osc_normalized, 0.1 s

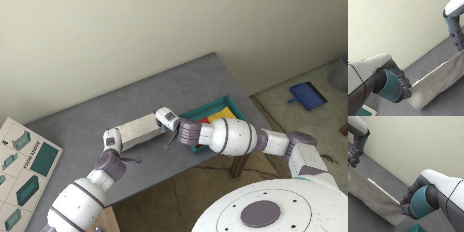R 700 -100 897, 30 2 -95, 95 6 30, 0, tips 21 47 154, 31 64 155, 5 63 155. L 722 114 895, 30 -7 -95, -92 23 -30, 0, tips 22 -49 154, 31 -65 156, 6 -61 154. Base. Camera 112 144 2007, 46 -24 -85, -51 -86 -4

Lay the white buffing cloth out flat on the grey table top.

[-0.047, 0.004, -0.039, -0.001, -0.019, -0.001, 1.00, 0.000, 0.000, 0.000, 0.000, 0.000, 0.000, 0.000, 0.000, 0.000, -0.041, 0.005, -0.044, -0.012, -0.006, 0.000, 1.00, 0.000, 0.000, 0.000, 0.000, 0.000, 0.000, 0.000, 0.000, 0.000, 0.000, 0.000, 0.000]
